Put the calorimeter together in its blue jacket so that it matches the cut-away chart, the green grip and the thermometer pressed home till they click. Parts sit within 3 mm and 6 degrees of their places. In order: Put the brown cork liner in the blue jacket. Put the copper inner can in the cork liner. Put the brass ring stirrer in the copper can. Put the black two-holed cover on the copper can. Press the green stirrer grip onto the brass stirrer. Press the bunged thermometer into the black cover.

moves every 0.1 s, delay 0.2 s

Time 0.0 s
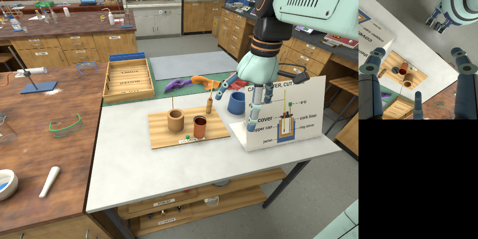C542 R544570342500600500408500461142t500418647i571541647m429541647e540508256

hold
R500496500
R500488501e500490500
R500480501501500500500e501480499
R499477502e501475499
R499483502e501477500
R500490500499500500500e501482501
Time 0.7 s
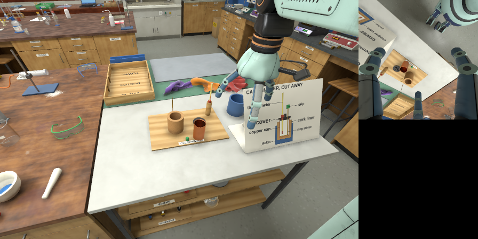C542 R544569343500600501408500461142t500418647i571541647m429541647e540509256

R501497498
hold
hold
R501498497500500500500
R499499501
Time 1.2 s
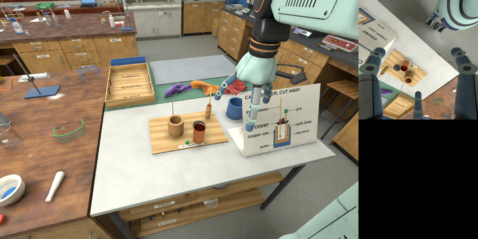C542 R544571343500600500408500461142t500418647i571541647m429541647e540507256

hold
B502497498
B505491495
B509485492
B512479490
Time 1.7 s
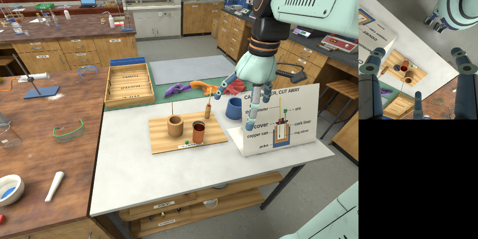C542 R543570343500600500408500461142t500418647i571541647m429541647e540507257

B515474488
R501500501 B517471485
B518468483
B519466483
B520465482
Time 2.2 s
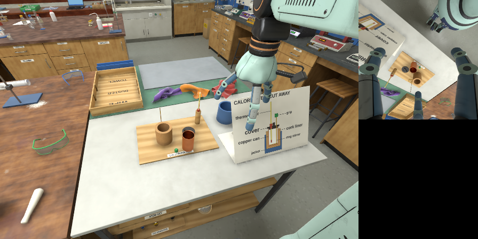C542 R543571343500600500408500461142t500418647i571541647m429541647e539507255

B520464482
B519465482
B518468483
B517471485
B515474487
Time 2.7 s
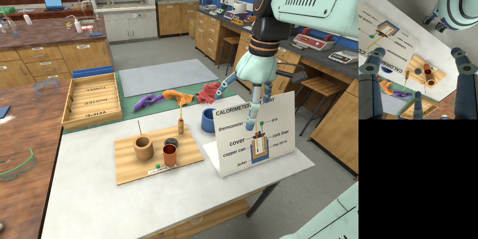C542 R543571343500600500408500461142t500418647i571541647m429541647e539507255

B512478489
B509484492
B506490495
hold
hold
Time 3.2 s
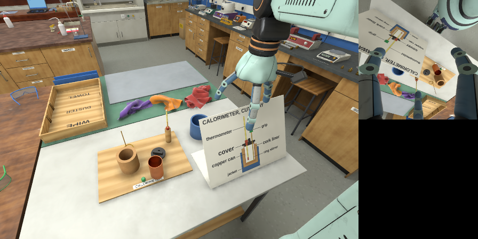C542 R543571343500600500408500461142t500418647i571541647m429541647e539507256

hold
hold
hold
hold
hold
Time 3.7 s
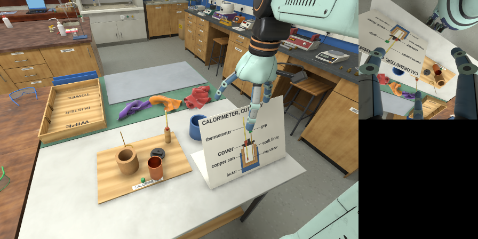C542 R543570343500600500408500461142t500418647i571541647m429541647e540507257

hold
R495503501t500512500i490494500m510494500
R488506502
R477511502t500510499i491495499m509495499
R467517502t500507499i491495499m509495499
R458524503t500506500i496498500m504498500
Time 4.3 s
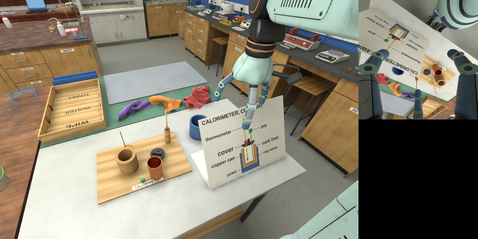C542 R541572344500600500408500461128t500428647i562536647m438536647e540507257

R451528504t500505500i496498500m504498500
R448529504t500500501i495497501m505497501
R447528505t500508502i480489500m520489500
R446528506t500502500i499499500m501499500
R446529506t500504500i497498500m503499500
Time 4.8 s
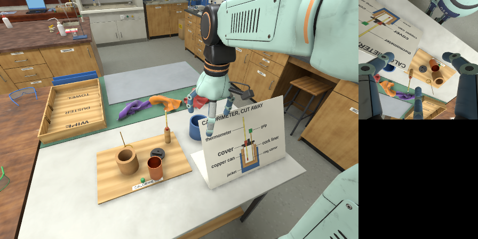C542 R517585346501600500408501461110t500436647i554531647m446531647e540508263

R449529505t500499498i508505499m492505499
R450528504t500499499
R449527505
R448527506
R448527506
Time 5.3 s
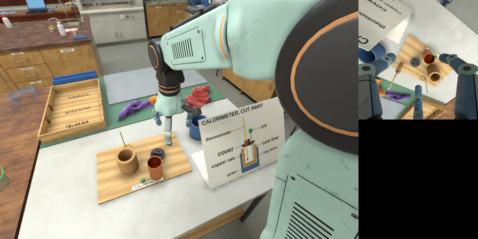C542 R489600349501600500408501461102t500440646i550529647m449530647e531511278

R449526506
R449527506
R448529505
R452528505
R458527505
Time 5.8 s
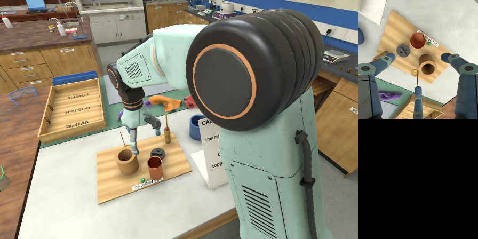C542 R460615352501600500408501461105t500439646i552531646m448531646e513520292

R472525505
R485523504
R494518502
R499513501
R500506500
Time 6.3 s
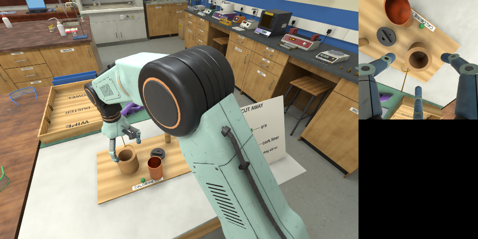C542 R442629354501600500408500461105t500439646i552531646m448531646e499531300

hold
R500500500
hold
hold
R500505501
R500512501
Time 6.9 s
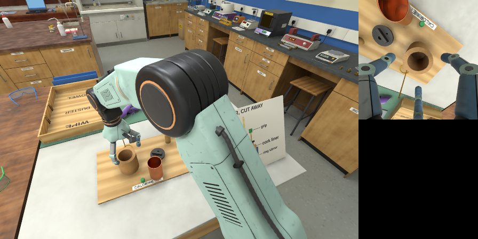C542 R441633354500600500408500461105t500439646i552531646m448531646e498532301

R500519501
R500523501
R500519500
R500512500
R500505500
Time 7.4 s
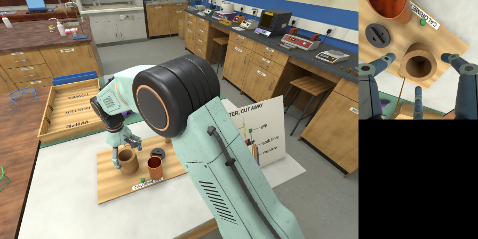C542 R441641355500600500408500461105t500439646i552531646m448531646e496535303

hold
hold
Rt500508500i495497500m505497500
hold
Ri495497500m505497500
Rt500501500i495497500m505497500
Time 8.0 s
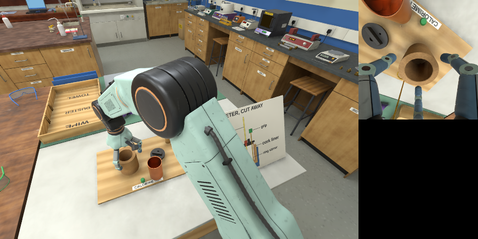C542 R441644355500600500408500461099t500443646i550529646m450529646e496536304

Ri495497500m505497500
Rt500501500i495497500m505497500
Rt500502500i496497500m504497500
Rt500504500i496497500m504497500
Rt500505500i500500501m504497500
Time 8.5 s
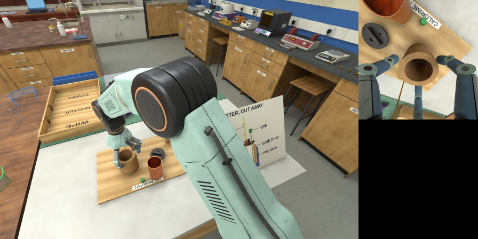C542 R441643355500600500408500461086t500447646i543525646m457525646e496536304

Rt500505500i501501500m500500501
Rt500505500m500501500
Rt500507499i489494498m510494498
Rt500514498i479487496m522487495
Rt500521496i471483492m530482491
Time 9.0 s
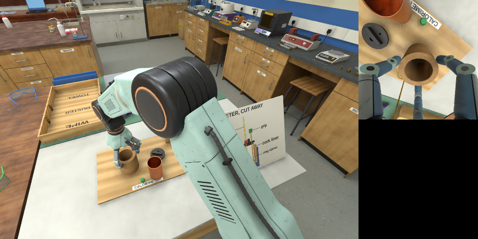C542 R441643355500600500408500461082t500452647i543525646m458524647e496536304

Rm529484491
Ri472486492
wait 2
R500493500
R501484500
R504470500
R509457499
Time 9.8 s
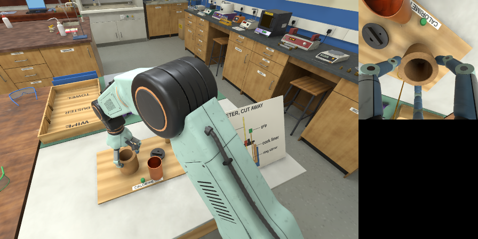C542 R441642355500600500408500461077t500453646i541523646m460522646e496535303

R518448498
R528445497
R537451497i471487492
R544457499
R549464507
